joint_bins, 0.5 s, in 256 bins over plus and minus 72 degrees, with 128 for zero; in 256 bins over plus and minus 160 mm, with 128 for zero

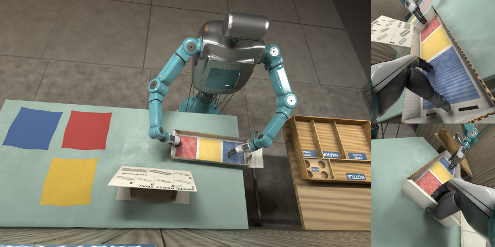R joints 51 38 -35 61 86 -84 -81, 525 -300 831, 0 0 -100, 8 100 0, 17, tips 15 34 123, 21 67 125, 4 67 125. L joints 73 29 -84 65 97 -49 -52, 567 126 820, 6 7 -100, -22 97 5, 96, tips 15 12 123, 21 -105 124, 4 -106 125. Torso joints 306. Base. Camera 960 -376 2076, -42 11 -90, 0 99 13

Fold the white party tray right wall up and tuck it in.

129 127 124 132 121 129 134 61 128 125 129 128 131 128 128 131 128 128 128 128 128 128 128 128 255 128 128 128 128 128 128 128 128 128 128 128 128 128
